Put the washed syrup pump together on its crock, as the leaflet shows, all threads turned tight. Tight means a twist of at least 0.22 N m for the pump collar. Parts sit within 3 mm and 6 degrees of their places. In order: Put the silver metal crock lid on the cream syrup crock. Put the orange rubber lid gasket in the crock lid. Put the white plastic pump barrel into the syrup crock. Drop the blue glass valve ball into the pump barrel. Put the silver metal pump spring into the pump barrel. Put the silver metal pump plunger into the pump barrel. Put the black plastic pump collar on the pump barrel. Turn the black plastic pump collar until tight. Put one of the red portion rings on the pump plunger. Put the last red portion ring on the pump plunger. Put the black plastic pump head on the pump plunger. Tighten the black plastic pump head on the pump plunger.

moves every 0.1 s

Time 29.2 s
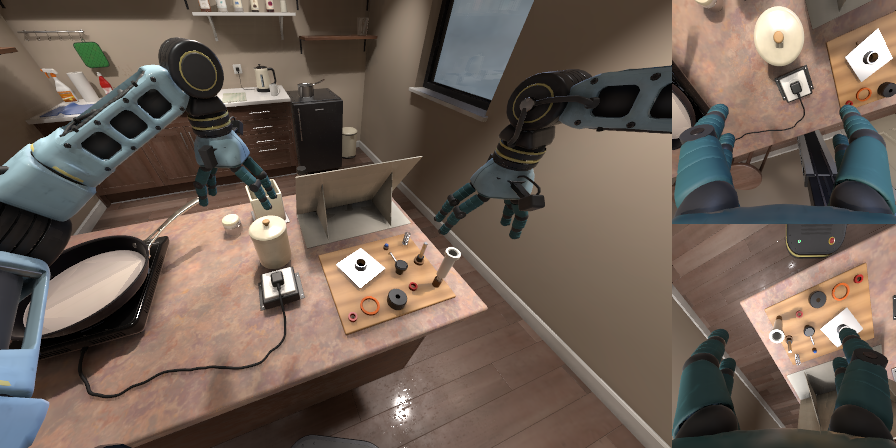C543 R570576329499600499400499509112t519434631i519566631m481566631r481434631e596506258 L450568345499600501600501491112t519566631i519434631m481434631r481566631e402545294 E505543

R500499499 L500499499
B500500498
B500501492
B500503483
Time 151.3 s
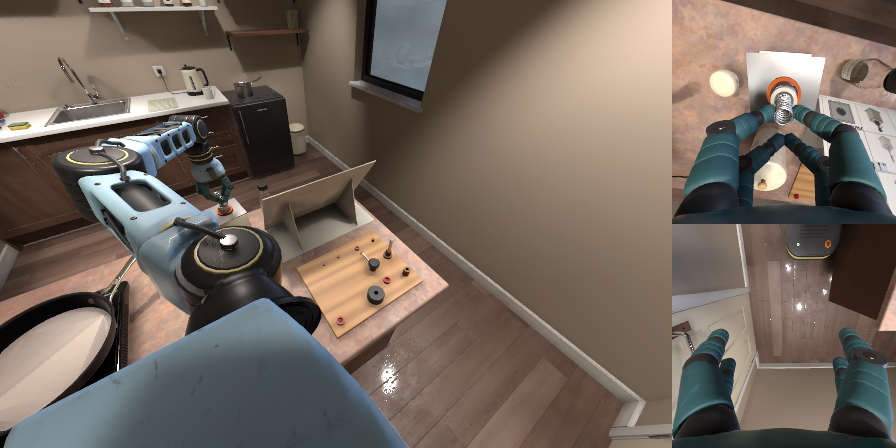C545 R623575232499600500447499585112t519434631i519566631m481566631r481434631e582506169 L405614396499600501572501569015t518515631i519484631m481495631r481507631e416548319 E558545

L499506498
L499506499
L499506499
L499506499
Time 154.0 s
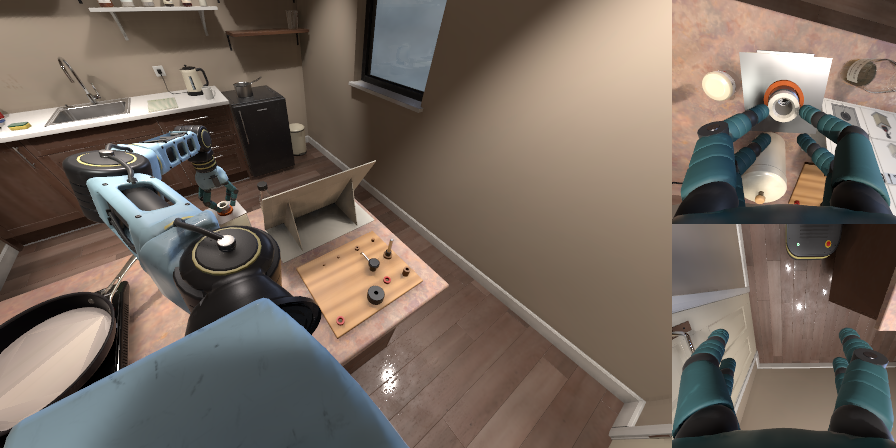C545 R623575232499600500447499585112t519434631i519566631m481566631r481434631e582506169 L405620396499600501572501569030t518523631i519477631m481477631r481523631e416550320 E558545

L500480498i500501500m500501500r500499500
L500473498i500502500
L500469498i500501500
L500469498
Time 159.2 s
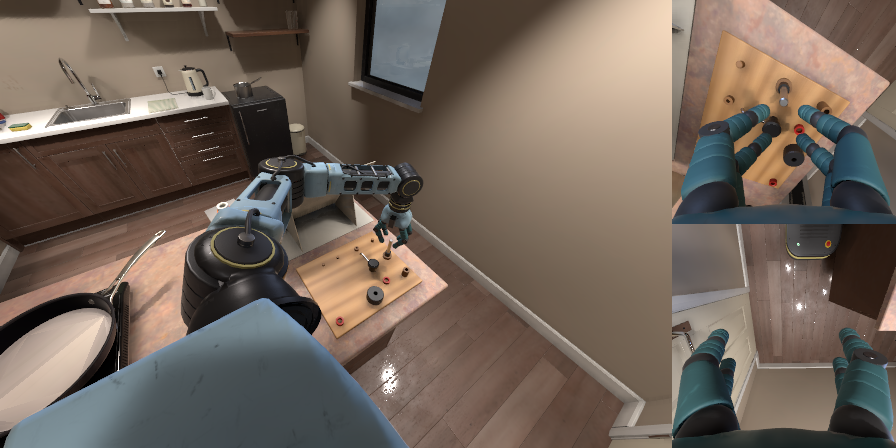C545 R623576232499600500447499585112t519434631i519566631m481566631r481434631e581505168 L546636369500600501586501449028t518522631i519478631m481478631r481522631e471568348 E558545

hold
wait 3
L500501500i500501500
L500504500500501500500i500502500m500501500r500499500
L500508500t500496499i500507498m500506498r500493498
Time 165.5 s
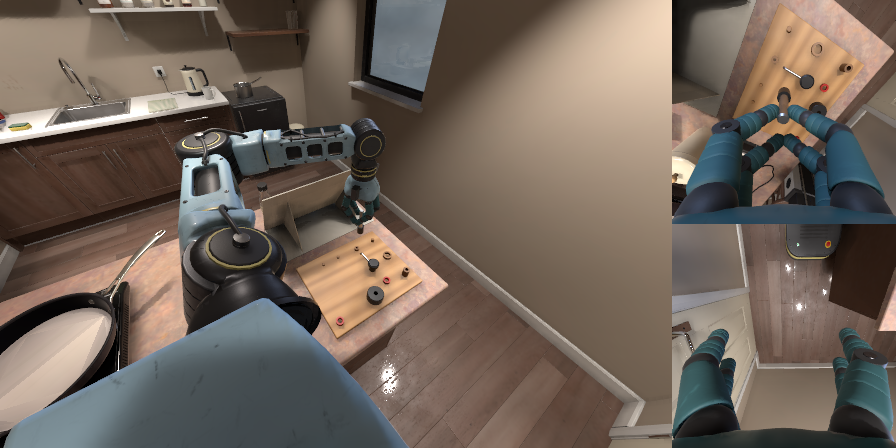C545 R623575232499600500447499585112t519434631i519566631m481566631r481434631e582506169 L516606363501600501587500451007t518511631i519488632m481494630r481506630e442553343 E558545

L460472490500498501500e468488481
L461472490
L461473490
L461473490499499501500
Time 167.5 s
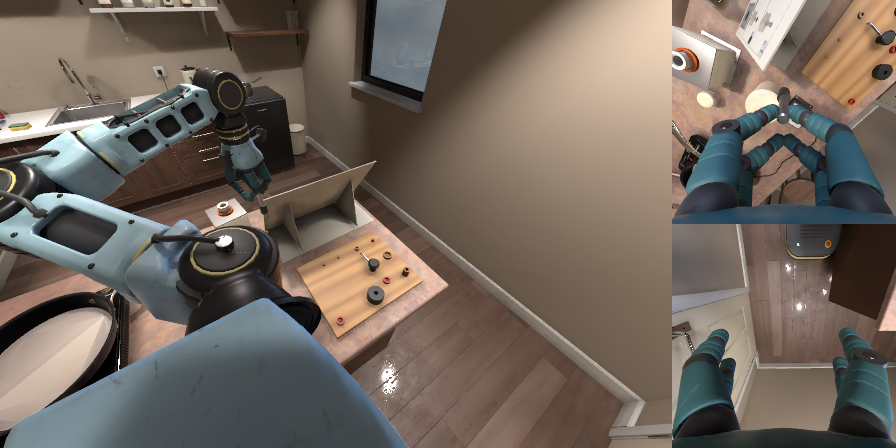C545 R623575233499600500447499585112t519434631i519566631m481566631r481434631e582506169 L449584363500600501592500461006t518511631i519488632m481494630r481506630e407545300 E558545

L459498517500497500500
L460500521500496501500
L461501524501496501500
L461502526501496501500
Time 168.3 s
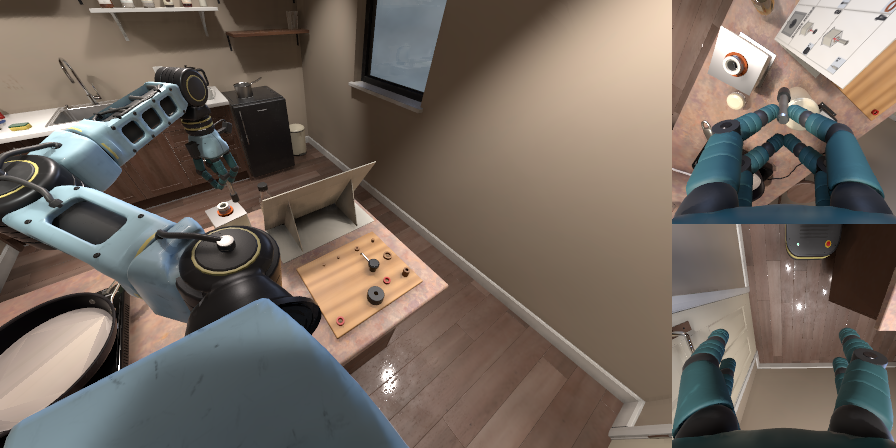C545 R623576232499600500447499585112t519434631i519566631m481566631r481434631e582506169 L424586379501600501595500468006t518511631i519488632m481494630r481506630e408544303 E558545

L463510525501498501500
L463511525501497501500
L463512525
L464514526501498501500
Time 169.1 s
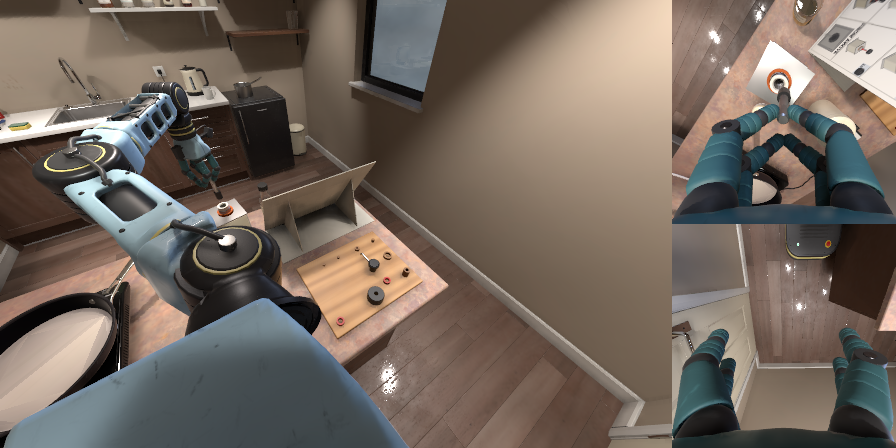C545 R624576232499600500447499585112t519434631i519566631m481566631r481434631e583506169 L404595394501600500596499472006t518511631i519488632m481494630r481506630e414546317 E558545

L491520506
L496516502
L499510499
hold
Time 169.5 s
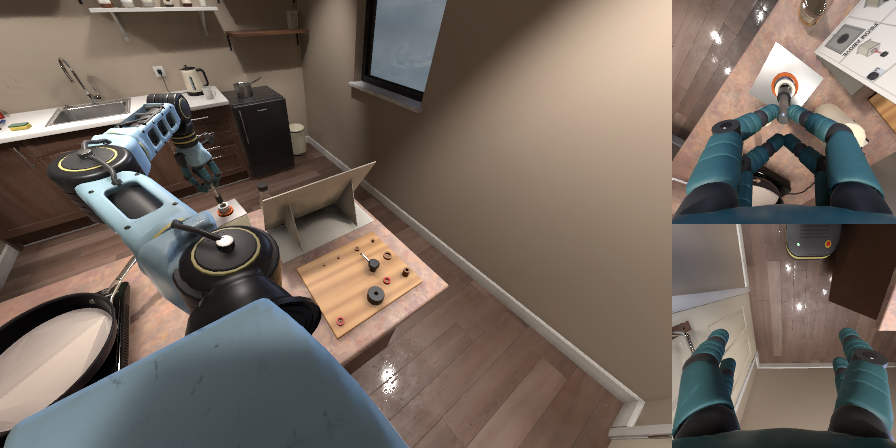C545 R624576232499600500447499585112t519434631i519566631m481566631r481434631e583506169 L402602395500600501596500472006t518511631i519488632m481494630r481506630e415548319 E558545

hold
hold
hold
L500501499
L501503499
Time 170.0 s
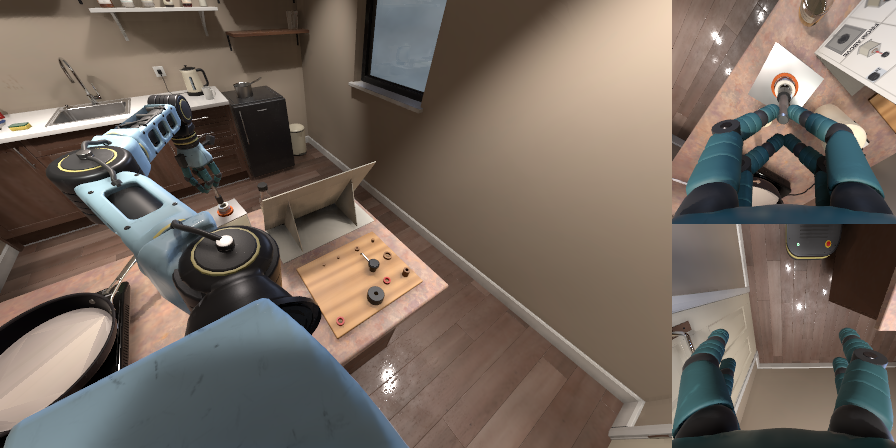C545 R624576232499600500447499585112t519434631i519566631m481566631r481434631e583506169 L402602395500600501596501472006t518511631i519488632m481494630r481506630e415548318 E558545

L502504498
L501505498
L500505498
L500506498
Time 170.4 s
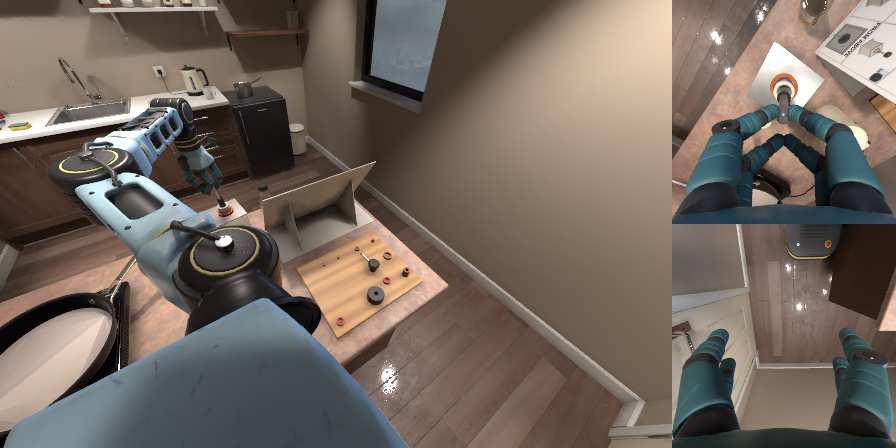C545 R623576232499600500447499585112t519434631i519566631m481566631r481434631e583506169 L403604395500600501596500472006t518510631i519488632m481494630r481506630e415549318 E558545

L500506498
L499506498
L499506498
L500505498
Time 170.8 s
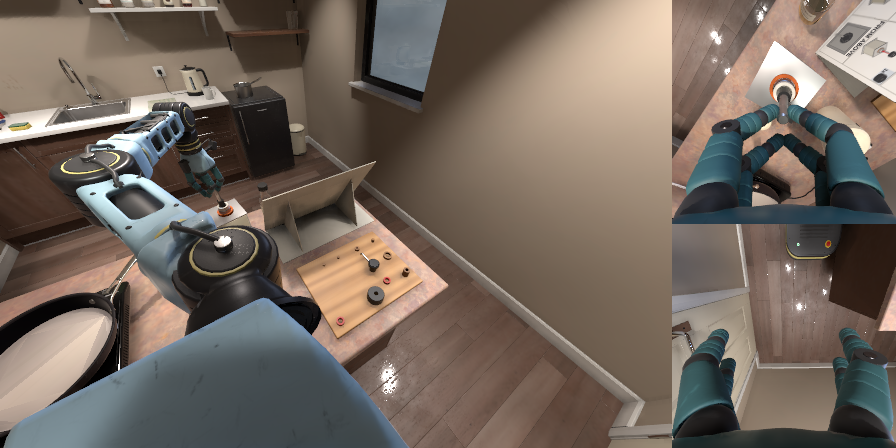C545 R624576232499600500447499585112t519434631i519566631m481566631r481434631e583506169 L403606395500600501596500472006t518510631i519488632m481494630r481506630e415549318 E558545

L500505499
L500505499
L500506499
L500506499
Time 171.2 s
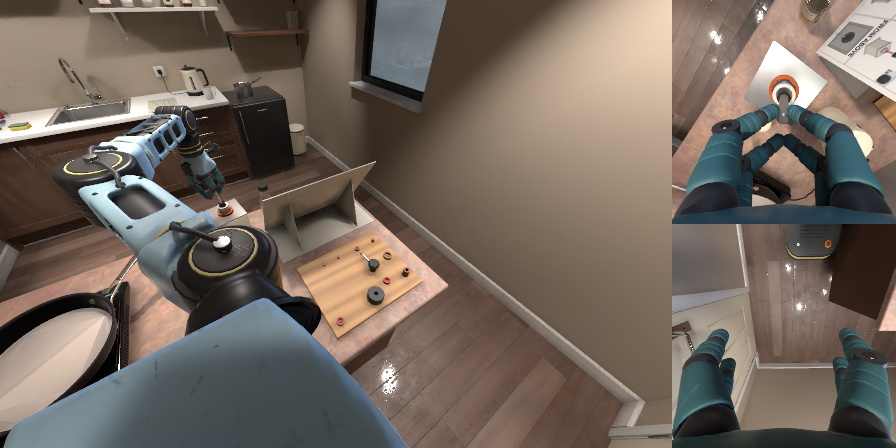C545 R624576232499600500447499585112t519434631i519566631m481566631r481434631e583506169 L403608396500600501596500472006t518510631i519488632m481494630r481506630e415550319 E558545

L500506498
L499506498
L499505498
L500505498
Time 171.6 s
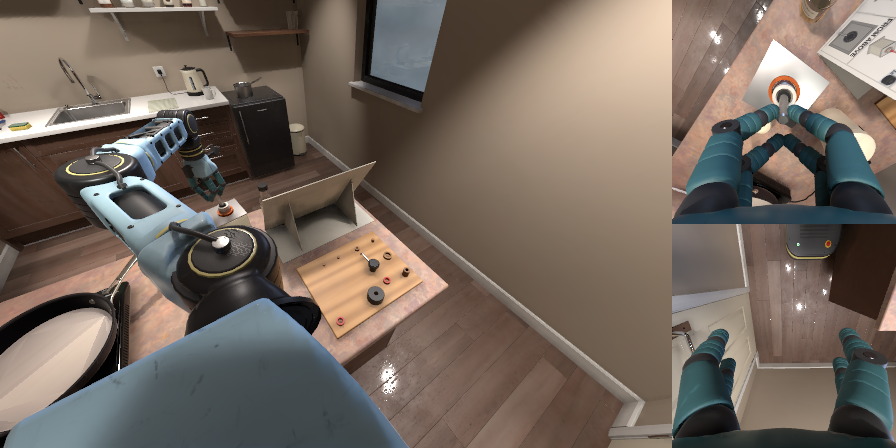C545 R623576232499600500447499585112t519434631i519566631m481566631r481434631e583506169 L403611395500600501596500472006t518510631i519488632m481494630r481506630e415551319 E558545

L500505498
L500506498
L499506498
L500506498i500513495
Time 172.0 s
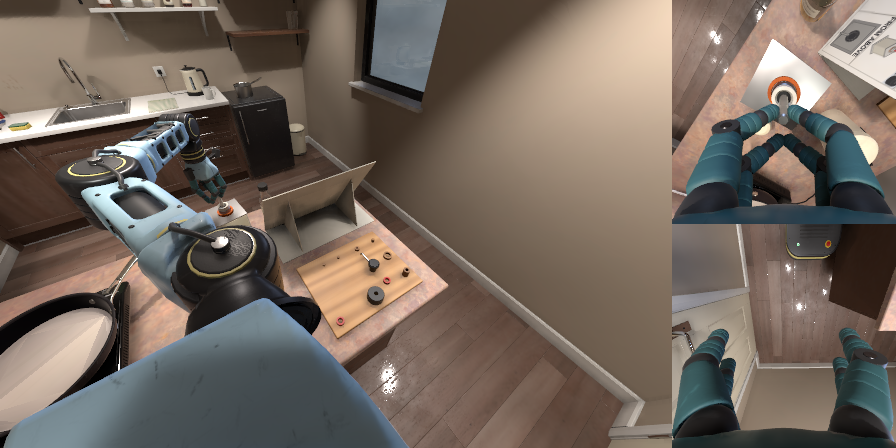C545 R623576232499600500447499585112t519434631i519566631m481566631r481434631e582506169 L403612395500600501596501472006t518511631i519488631m481494630r481506630e415551319 E558545

L500499498
hold
hold
L499499499
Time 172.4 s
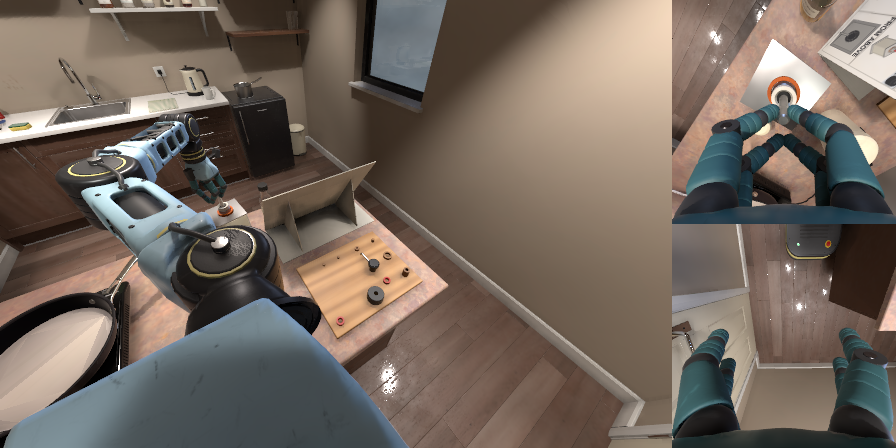C545 R623576232499600500447499585112t519434631i519566631m481566631r481434631e582506169 L403612395500600501596501472006t518510631i519488631m481494630r481506630e415551319 E558545

hold
hold
Lt500492496
Lt500497499i500507498m500504499r500496499
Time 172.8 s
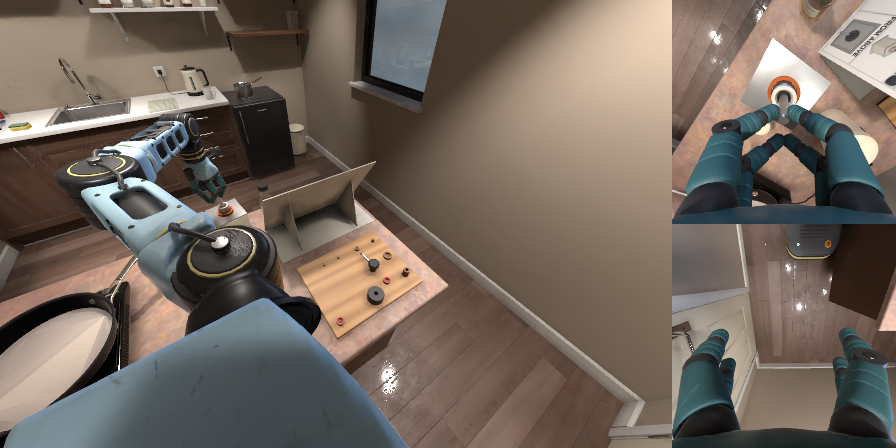C545 R623576232499600500447499585112t519434631i519566631m481566631r481434631e582506169 L403612395500600501596501472006t518510631i519488632m481494630r481506630e415551319 E558545

Lt500514504i500489503m500485505r500515505
Lt500535505i500465504m500468506r500532506
Lt500544502i500459502m500447502r500553502
Lt500540497i500459498m500458499r500542499
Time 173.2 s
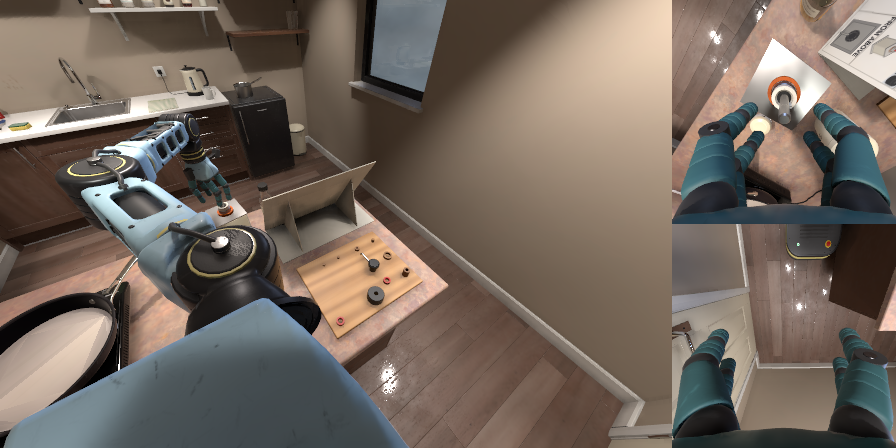C545 R623576232499600500447499585112t519434631i519566631m481566631r481434631e582506169 L403612395500600501596501472073t518547636i519458636m481459637r481541636e415551319 E558545

Lt500526495i500471495m500466495r500533495
Li500482496m500482495r500518495
hold
Lt500501499m500496498r500504498
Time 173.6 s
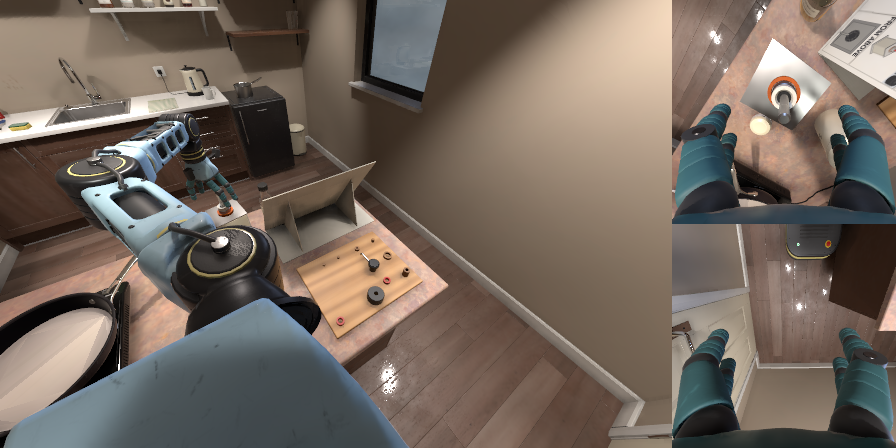C545 R623576232499600500447499585112t519434631i519566631m481566631r481434631e582506169 L403612395500600501596501472112t518565631i519435632m481436631r481564631e415551319 E558545

L500493498i500499499
L500485498t500498500i500501500m500502500r500498500
L503474497t500497501i500504501m500505502r500495502
L508465494t500499500i500501500m500502500r500498500
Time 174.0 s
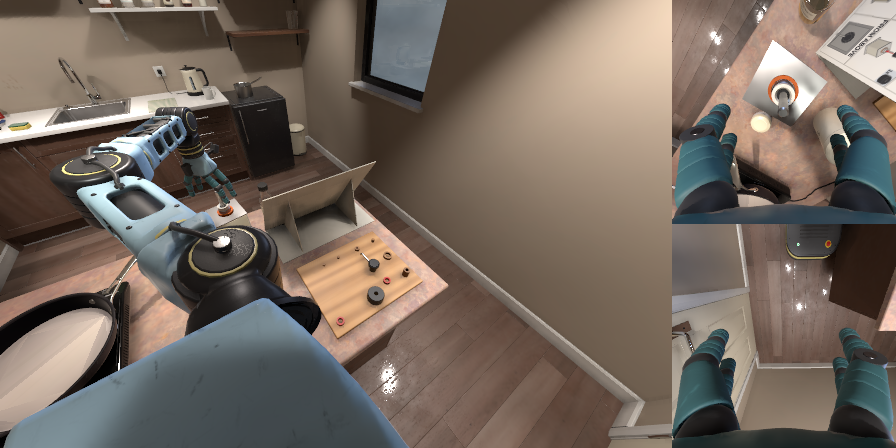C545 R624576232499600500447499585112t519434631i519566631m481566631r481434631e583506169 L403607395500600501596500472110t518563632i519437632m481437632r481562632e415550318 E558545

L517462491500502500500t500499501i500502501m500502501r500497501
L527464487500504500500t500496501i500507502m500507502r500493502
L536470483500506500500t500496499i500503499m500503499r500496499
L542476480500507500500t500497499m500502499
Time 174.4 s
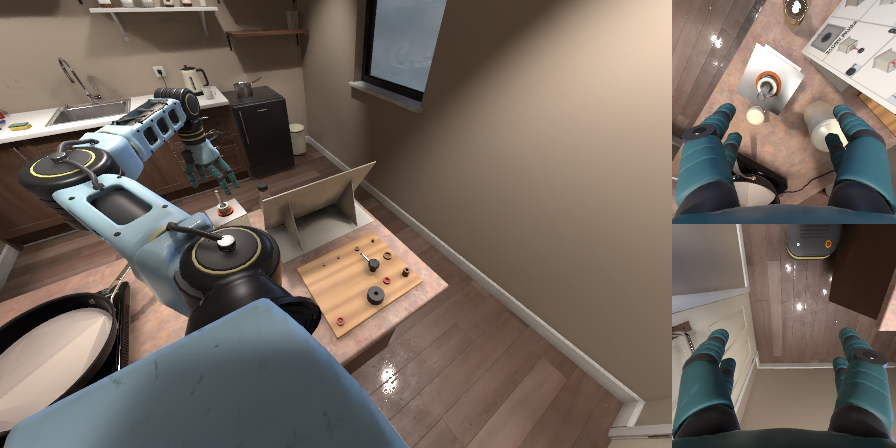C545 R624576232499600500447499585112t519434631i519566631m481566631r481434631e583506169 L412597392499600502595501468102t518559632i519441632m481442632r481557632e413547314 E558545

L546482476500508500500t500498499i500500498m500500498
L548486474499509499500t500496500i500503499m500503499r500497499
L550490472499510499500t500495500i500504500m500504500r500497500
L550492472499511499500t500495500i500505500m500505500r500496500
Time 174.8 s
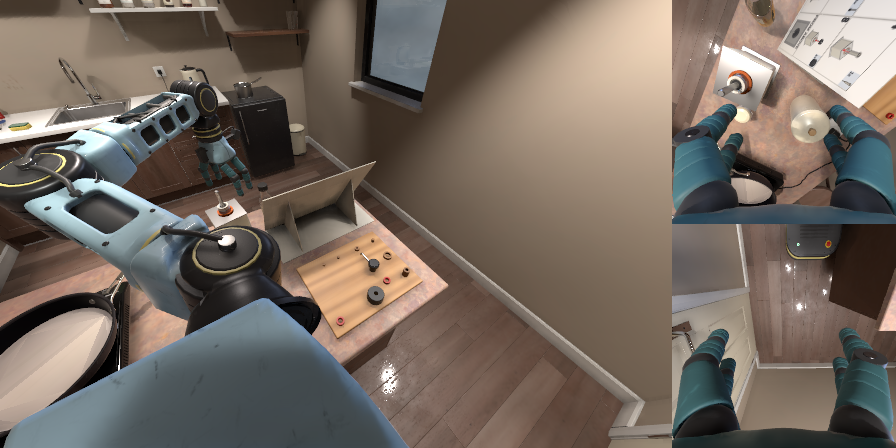C545 R623576232499600500447499585112t519434631i519566631m481566631r481434631e582506169 L427592384499600502591502459095t518555631i519443631m481444631r481555631e410545308 E558545

L550494472499511499500t500498500i500502500m500501500r500499500
L550494471499511499500t500497500i500507501m500506501r500493501
L551495471499511499500t500499500i500501500m500501500r500499500e498503496
L551496472499511499500t500496501i500506501m500506501r500494501
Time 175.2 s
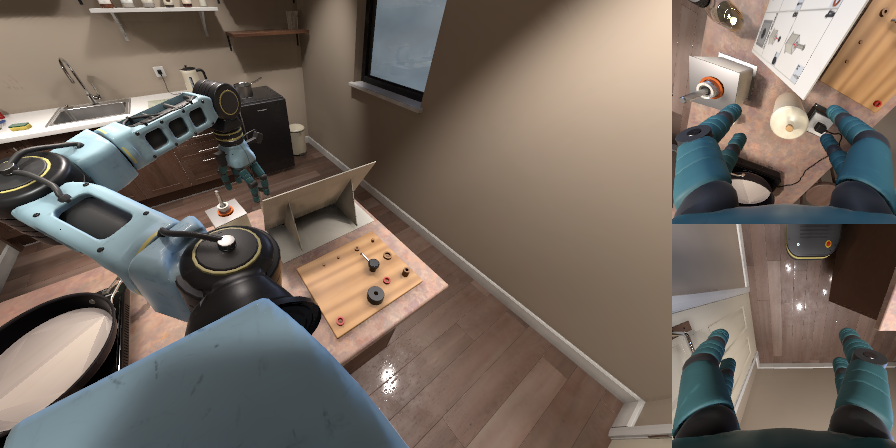C545 R623576232499600500447499585112t519434631i519566631m481566631r481434631e582506169 L443591375499600502585502448089t518552631i519448632m481448632r481551631e409544306 E558545

L552500473499510499500t500499500i500499500m500499500r500501500
L552503474499510499500t500497500i500505500m500504500r500495500
L552506475500509499500t500500499i500499499m500498499r500501499
L553506475500509499500t500498500i500505500m500505500r500495500
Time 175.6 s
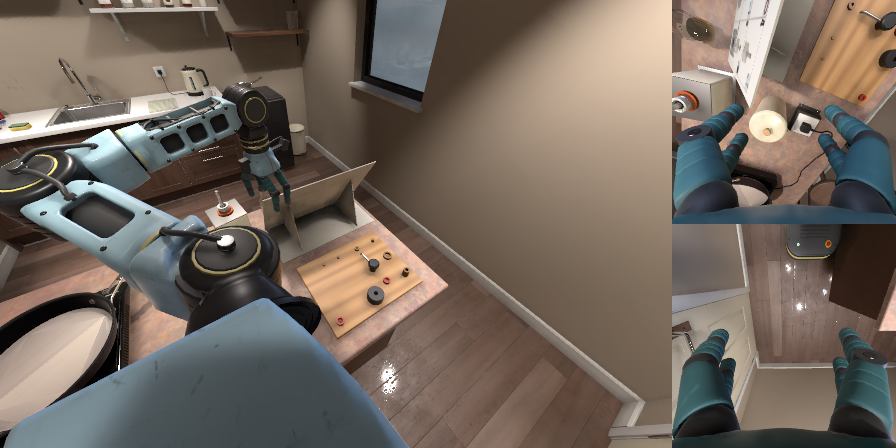C545 R623576232499600500447499585112t519434631i519566631m481566631r481434631e582506169 L459592367499600502580502439084t518550631i519450631m481450631r481549631e409545307 E558545

L553507476499509499500t500501500i500499500m500499500r500501500e508504519
L552507476499509499500t500496500i500506500m500505500r500494500
L551509477499509499500t501500500i500499500m500499500r500501500
L549512477500509499500t500497500i500505500m500505500r500494500
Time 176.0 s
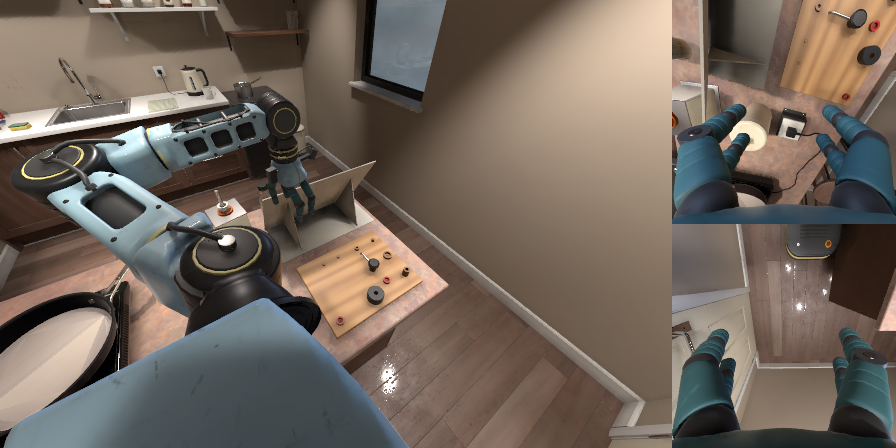C545 R623575232499600500447499585112t519434631i519566631m481566631r481434631e582506169 L476594360499600502573502432080t519548631i519452632m481452632r481546631e412545314 E558545

L547517477500508499500t500499500i500500499m500500499r500499500
L546522477500507499500t500496500i500506500m500506500r500494500
L544526477499506499500t500499500i500501500m500501500r500500499
L543528477500505499500i500499500r500502500
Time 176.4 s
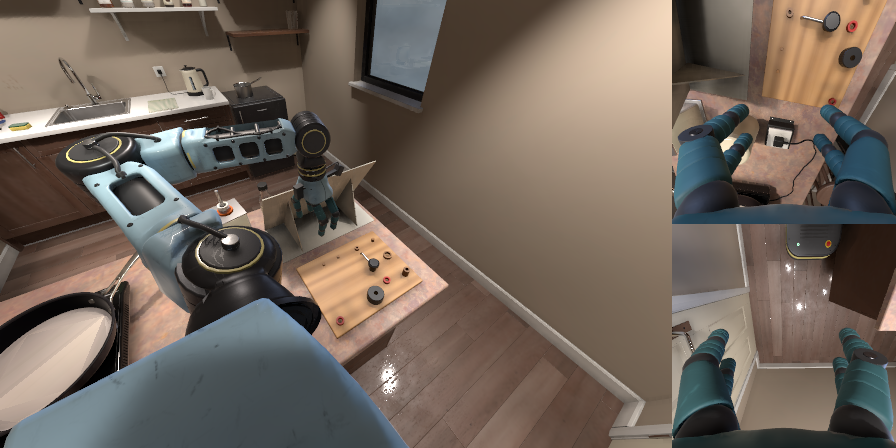C545 R623575232499600500447499585112t519434631i519566631m481566631r481434631e582506169 L490601353499600502568502426074t519546631i519456631m481455631r481543631e418545322 E558545

L542530477499505499500i500498500m500498500
L542531479500505499500i500499500m500499500r500502500
L543531479500505499500
L543531479500505499500
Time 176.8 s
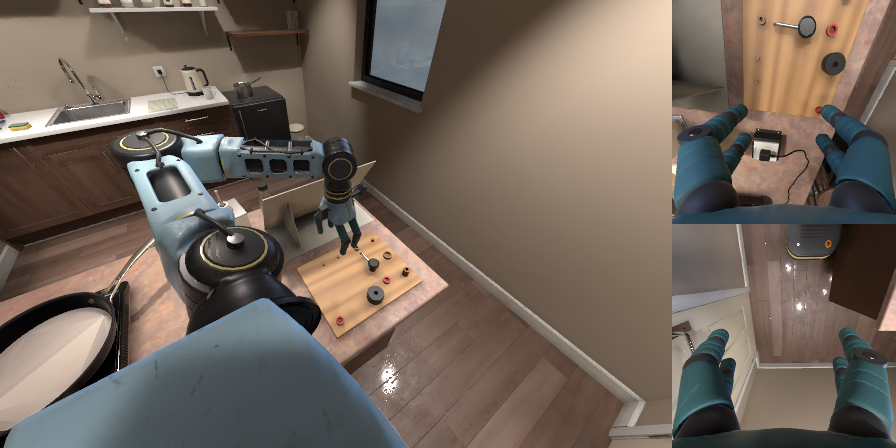C545 R623575232499600500447499585112t519434631i519566631m481566631r481434631e582506169 L504611347499600501564501423076t519546631i519454631m481454631r481546631e426547332 E558545

L543531479500505499500
L543531478500506499500t500499500
L542531478500506499500t500497500i500505500m500504500r500495500
L542531478500506499500t500499500i500501500m500500499r500499500
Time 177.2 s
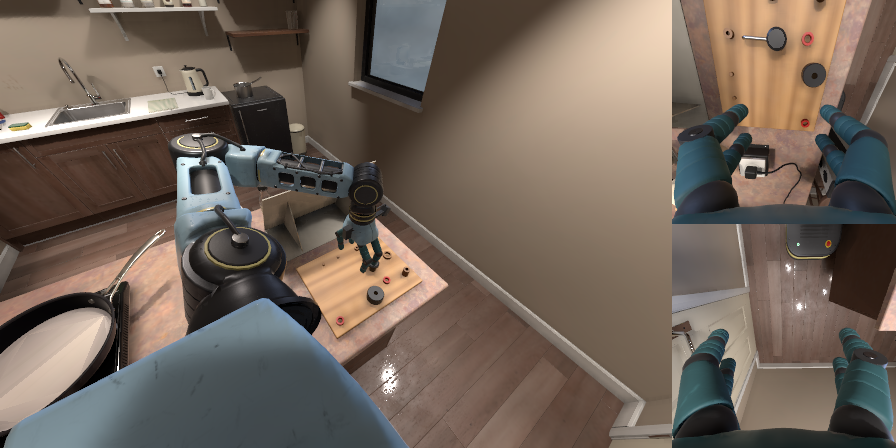C545 R623575232499600500447499585112t519434631i519566631m481566631r481434631e582505169 L516620341499600501560501420075t519545631i519455631m481454631r481545631e439553341 E558545

L541532478500505498500r500501500e545518520
L540534479500505499500m500499500r500501500
L535537482501504499500
L527541487501503499500t500499500m500501500
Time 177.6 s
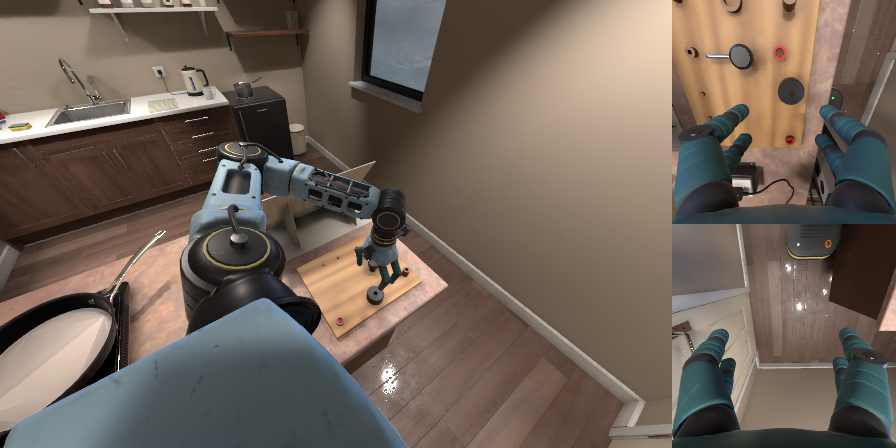C545 R623576232499600500447499585112t519434631i519566631m481566631r481434631e582506169 L530632334500600501555501416073t519545631i519456631m481455631r481545631e453559347 E558545

L517543491m500501500
L509541495
L503536498500501499500
L500528499
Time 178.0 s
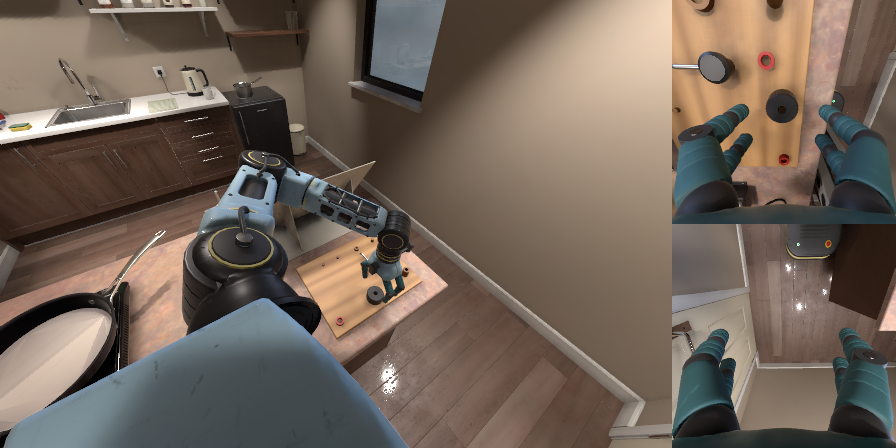C545 R623576232499600500447499585112t519434631i519566631m481566631r481434631e582506169 L533645332500600501554501416072t519544631i519456631m481455631r481545631e461564348 E558545

L499518499
hold
hold
L499501500
